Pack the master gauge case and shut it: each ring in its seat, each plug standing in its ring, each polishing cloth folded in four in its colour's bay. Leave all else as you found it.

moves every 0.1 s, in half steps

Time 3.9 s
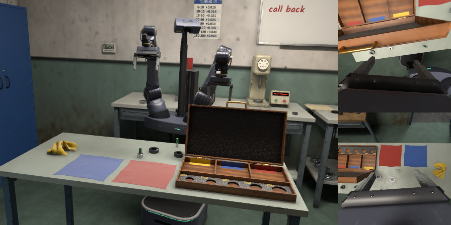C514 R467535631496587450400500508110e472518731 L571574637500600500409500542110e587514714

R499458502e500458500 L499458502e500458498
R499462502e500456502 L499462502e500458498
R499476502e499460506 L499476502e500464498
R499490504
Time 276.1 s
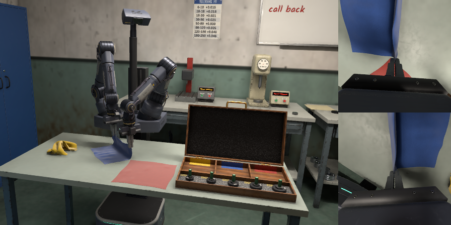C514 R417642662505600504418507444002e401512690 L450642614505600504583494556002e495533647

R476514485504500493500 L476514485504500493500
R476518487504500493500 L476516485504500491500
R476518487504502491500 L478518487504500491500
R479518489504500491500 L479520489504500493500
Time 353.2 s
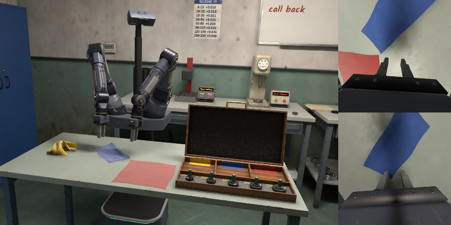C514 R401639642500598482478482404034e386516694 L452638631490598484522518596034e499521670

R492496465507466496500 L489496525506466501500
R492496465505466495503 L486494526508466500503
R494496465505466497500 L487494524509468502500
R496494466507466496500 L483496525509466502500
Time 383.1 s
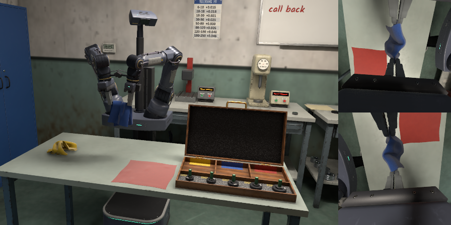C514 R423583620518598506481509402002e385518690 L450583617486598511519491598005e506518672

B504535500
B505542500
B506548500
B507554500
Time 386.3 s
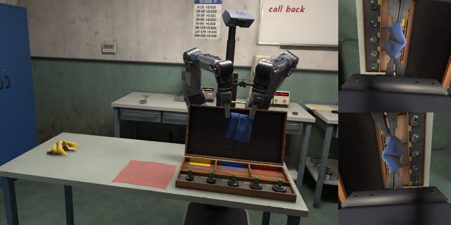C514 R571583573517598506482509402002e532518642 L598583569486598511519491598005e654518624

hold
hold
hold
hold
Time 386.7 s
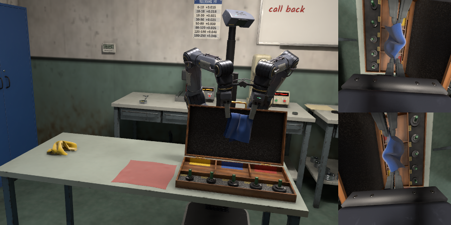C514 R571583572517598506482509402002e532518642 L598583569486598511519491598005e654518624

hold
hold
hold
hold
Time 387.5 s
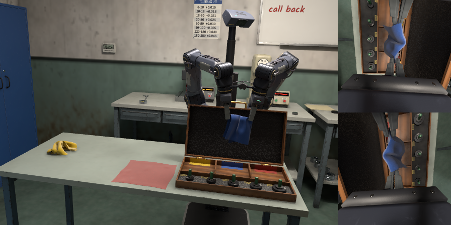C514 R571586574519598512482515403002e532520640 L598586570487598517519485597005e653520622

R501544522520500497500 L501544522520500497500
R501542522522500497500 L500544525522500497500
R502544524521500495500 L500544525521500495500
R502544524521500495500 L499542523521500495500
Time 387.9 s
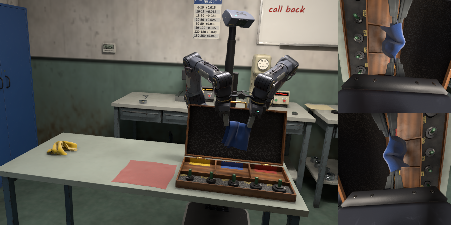C514 R572596578521594526482530406002e531525635 L598595574490594532518471594005e651524617

R502542526521500495500 L500542525521500495500
R502540524522500497500 L497542523522500497500
R502542524522500497500 L500544525522500497500
R499542521519500495500 L499542523519500495500
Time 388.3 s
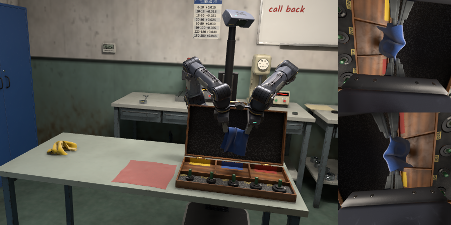C514 R572603582523589539483543411002e531531630 L598603578492589545517457589005e649530611

R498534519518500496500 L500534518516502496500
R499524515512500497500 L499524515512502497500
R500512508506500499500 L502512508506500499500
hold
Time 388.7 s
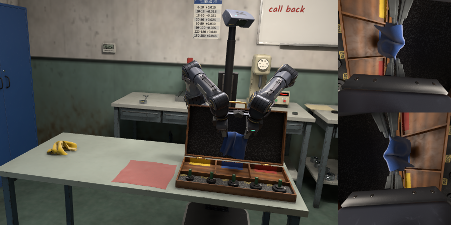C514 R572611585526584549484553417002e530535627 L598610581494584554516447583005e647534607

hold
hold
hold
hold
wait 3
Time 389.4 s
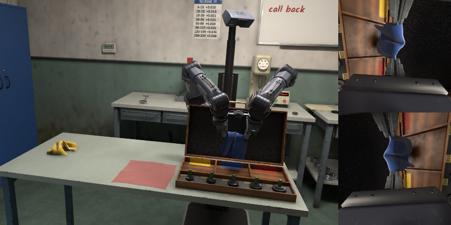C514 R572610585526583549485553417002e530535627 L598610581494584554516447583005e647534607

R502504508 L502502510
R504510516 L504508518
R504516526 L508516525
R505522532 L509520531
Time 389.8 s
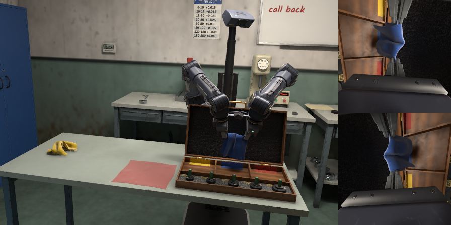C514 R573613589526583549485553417002e530534627 L599613585494584554516447583005e649533608

R506526535 L510524535
R506524535 L508526533
R507526531 L507528531
R506528525 L504526526
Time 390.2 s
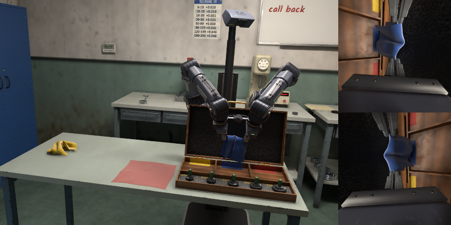C514 R574619595526584549485553417002e529532629 L601618591494584554516447583005e651532610

R504530518 L502528518
R502530508 L502530510
R501532504 L501532506
R500530502 L501530504
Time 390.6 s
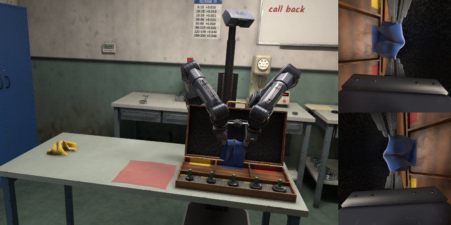C514 R575626596526583549485553417002e529534628 L601625593494584554516447583005e652534608

R500528498 L498528499
R498524492498500500500 L498526490
R495520481496500501500 L495520479498500500500
R496516474 L496514472496500501500
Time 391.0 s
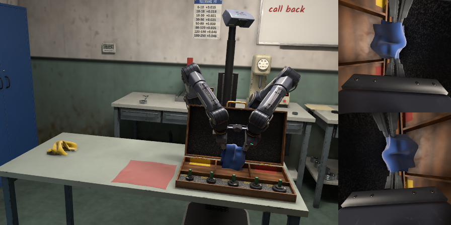C514 R574631593525584548484552416002e529538625 L601630590494584554516448584005e650538605

R495514470496500501500 L493512469494500501500
R493514471496500501500 L493514471
R491516471494500501500 L493516471496500501500
R492518473494500501500 L494518473494500501500
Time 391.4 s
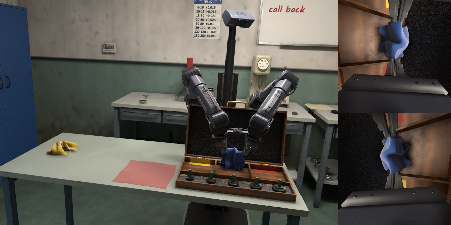C514 R573634587525586545484550415002e531542622 L599633583494586551517450585005e648541603

R494520473494500501500 L494518473494500501500
R496522474494500501500 L494520475494500501500
R496522474494502501500 L494522475494500501500
R496522474494502499500 L494524475492500502500
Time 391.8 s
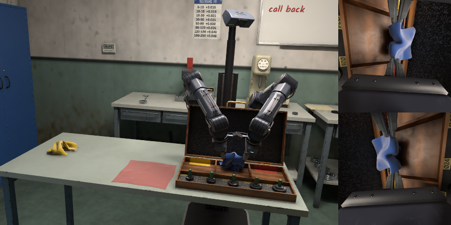C514 R572639581524587542483546413002e532546620 L598638577493588548517454587005e646545601

R494522475494500499500 L494524475492500502500
R492524475494500501500 L494522475494500501500
R492524473492500502500 L494522473494500499500
R494524473 L494522473494500499500
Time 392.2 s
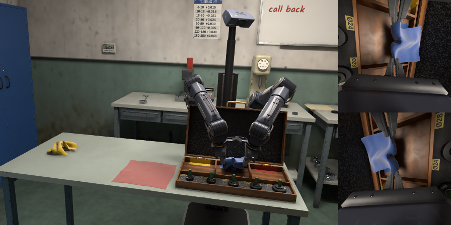C514 R571644575524589538483542411002e533551617 L597643571493590544518458589005e644550598

R494522475494500501500 L494522475494500501500
R494522477494500501500 L496522472494500501500
R494520477492500502500 L496522474494500501500
R493522477492500502500 L496522476494500501500
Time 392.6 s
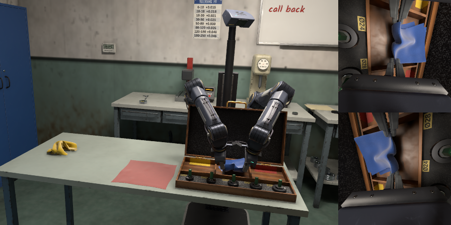C514 R569649570523591535483539409002e534556615 L596648565492591541518461590005e642555596

R493520477494500501500 L497520478492498502500
R495516481494500501500 L497518480492500502500
R498510484494500501500 L496512484494500501500
R500506490 L496508491496500501500
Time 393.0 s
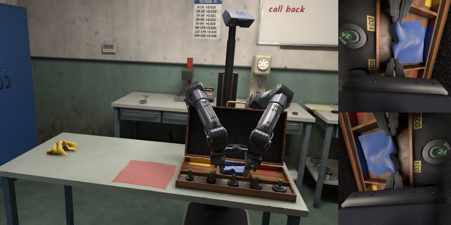C514 R569652565522592531482535408002e535560614 L595651561491593537518465592005e640558595

L497502497
R498500500498500500500
R499498502
hold
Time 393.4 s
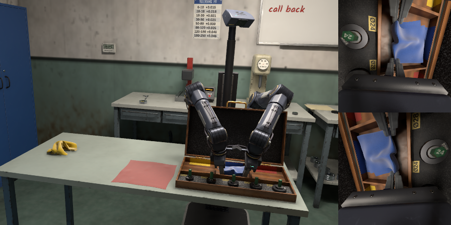C514 R568652565522593530482534408002e535560614 L595652561490593536518466592005e640558595

hold
hold
R500498502500500500511 L500498502500500500508
hold
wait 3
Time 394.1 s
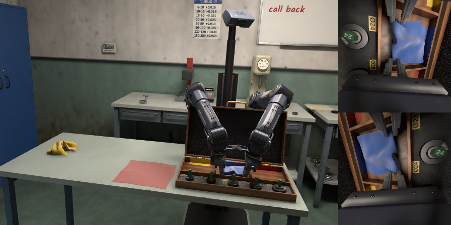C514 R569652565522593531482535408013e535560614 L595652561490593536518466592013e640558595

hold
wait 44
R500498502498500499500 L498498500498500500500
R499496494492500500500 L497496495492500500500
R497494488486500503500 L495494489486500501500
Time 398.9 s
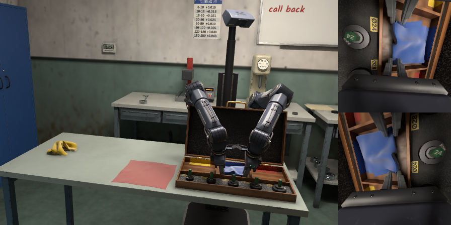C514 R568652564522594527482531407013e535559614 L595651559490594533518469593013e640558595

R497488486484500504500 L494488485482500504500
R497482486484500504500 L497484486484500504500
R497478486484500502500 L497478486484500504500
R497476488486500501500 L497476488486500503500
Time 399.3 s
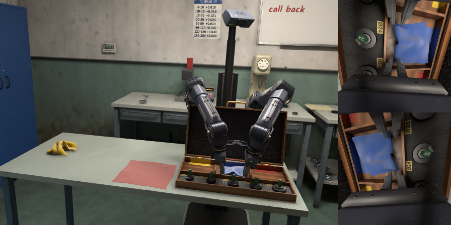C514 R568649561520597517482520404013e534554616 L594648556488597522519480596013e642553597

R497472486486500503500 L497472488486500503500
R497470486486500503500 L495470489486500501504
R495468489488500503500 L497466488488500501500
R492464492488500503504 L500460492488500501505
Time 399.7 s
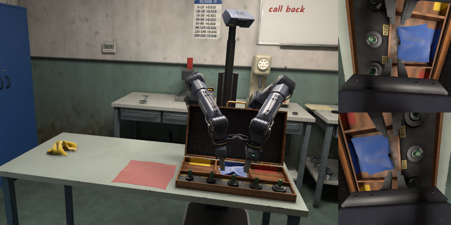C514 R567642558518598508482512402013e534548619 L594642553487598514519489598018e643547600

R494456501491500504500 L507454503490500500500
R495446514493500506508 L513446513491500498504
R493438522493500506500 L517438519493500497500
R490436527495500505512 L517436521493500497504
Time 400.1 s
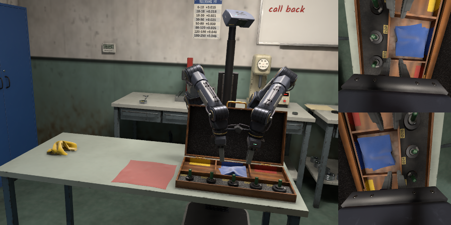C514 R566631560514599502481505402014e533539624 L596631556488599507519495598026e646538605

R490438527495500505500 L515434521493500496500
R490438527496500507509 L515434519493500496504
R490436529496500507500 L515434521493500496500
R490442527497500505500 L517442519495500497500
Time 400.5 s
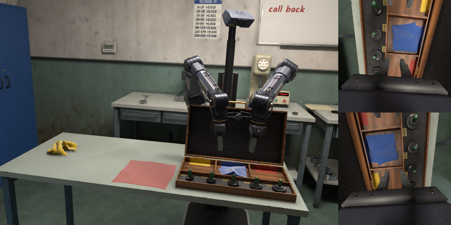C514 R564619565510600499481501402030e533528632 L600617559491600502519500598030e649528613

R494464518499500502500 L510464514
hold
hold
hold
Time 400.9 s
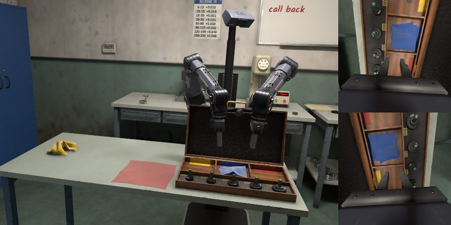C514 R563616566509600499481501402030e532525635 L600615560491600502519500598030e650525616

R500484498500500502504 L512486497500500498505
R499468494 L522472491
R499452486499500504500 L535454482499500496500
R496444482499500506503 L544444477499500494508
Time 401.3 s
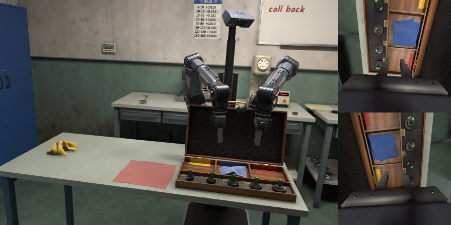C514 R563609564507600499481500402037e533525635 L605608557493600502519500598035e652524617

R495440481501500506500 L549436474498500492500
R495440481501500506503 L551438474499500494503
R497440480501500506500 L548438470499500494500
R495438479501500506500 L548440468499500494500
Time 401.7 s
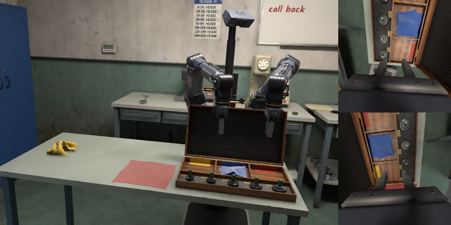C514 R562597560503600500481501402040e536525634 L616596551497600501519500598041e654522619

R496450482501500506500 L539452474499500494500
R498464490 L529466483
R500482498 L515482492500500498500
R498492500500500500505 L504492499500500498504
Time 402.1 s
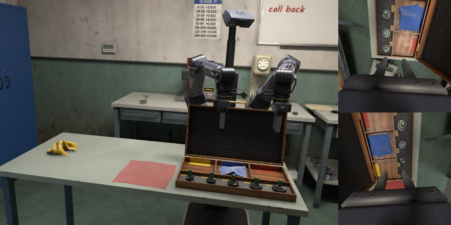C514 R562590557500600501481501402040e539526633 L621590548499600500519500598041e654523619

L499498502
hold
hold
R501500504498500500496 L499498504500500500497
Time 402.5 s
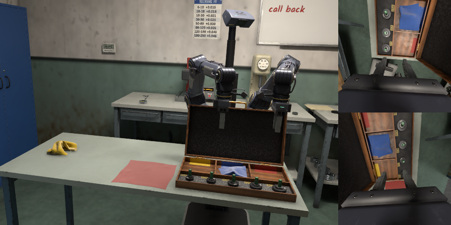C514 R562591557500600501481501402045e539527633 L621590548500600500519500598045e654523618

hold
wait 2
R499498502
hold
B500496500
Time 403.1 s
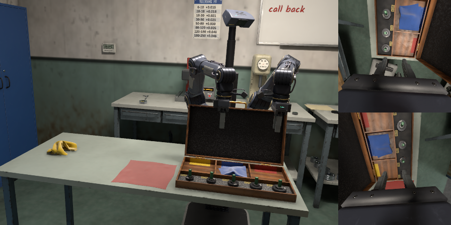C514 R562591557500600500481500402041e539526633 L621590548500600500519500598042e654523618

B499488500
L497498503 B499478500
B499469500
B498460500
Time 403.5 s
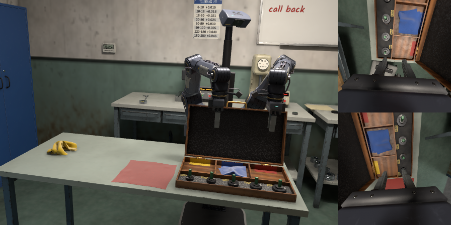C514 R556590559500600500481500402041e531526635 L615590549499600500519500598042e646523620

B498453500
B498446500
B497440501
B497435501
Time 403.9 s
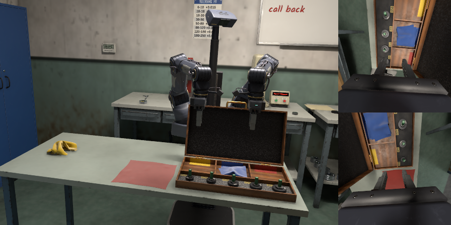C514 R533591564500600500481500402041e510526640 L592590554499600500519500598042e625523625

B497432500
B497429500
B496426500
B496428500
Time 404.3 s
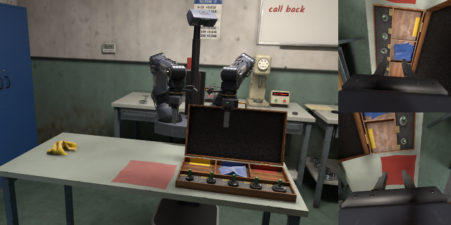C514 R505591571500600500481500402041e482526646 L564590561500600500519500598042e597523632

B496427500
B497431500
B497431500
B497438500
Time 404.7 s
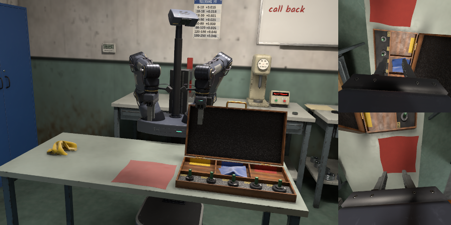C514 R476591578500600500481500402041e453526653 L535590568500600500519500598042e568523639

B497444501
B498449501
B498458500
B499466500
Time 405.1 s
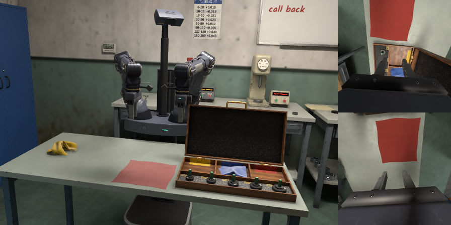C514 R455591583501600500481500402041e432526658 L514590573500600500519500598042e547523644

B499474500
B499483500
hold
hold
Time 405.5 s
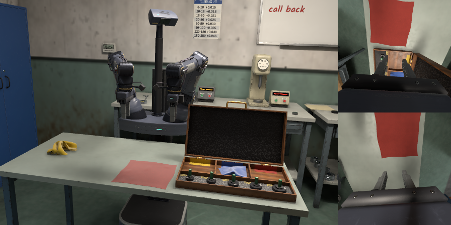C514 R447591585501600500481500402041e425526660 L507590575500600500519500598042e540523646

hold
hold
hold
hold
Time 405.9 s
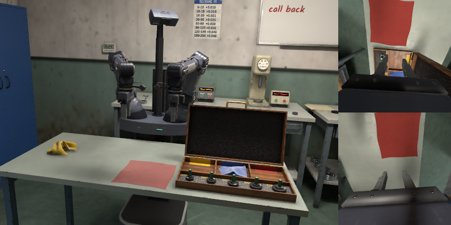C514 R448591585500600500481500402041e425526660 L507590575500600500519500598042e540523646

hold
hold
R500512498 L500512500
R499532494 L499532496
R498556490 L497558488
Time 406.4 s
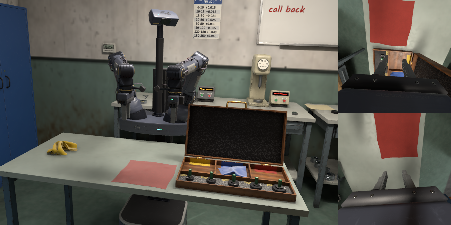C514 R448594584500600500481500402041e425527659 L507593575500600500519500598042e540524645

R497572488 L496574484
R499582486 L496582482
R499582486 L496580482500502500500
R499584486500502500500 L498582482
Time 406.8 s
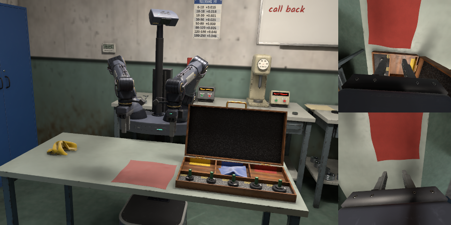C514 R448610581500600500481500402041e425533654 L507609571500600501519499598042e539530639

R496580484 L500582482
R496580482 L498582484498500500500
R498582484 L497582486
R501580485 L497578486
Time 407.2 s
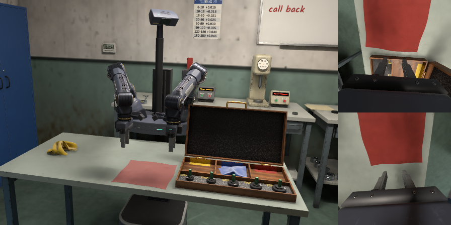C514 R448627577500600501480501402041e426543648 L507627567500600501520499598042e537538633

R501576487 L499576486
R498568492 L498568490
R497560497 L499562496
R498556500 L500556500
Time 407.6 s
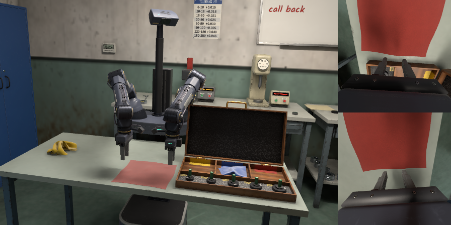C514 R448642574500600501480501402041e427551644 L506641564500600501520499598042e536547628

R500554502 L499550502
R500542502 L499538502
R499528502 L500530502
R498512500498502500500 L500516502
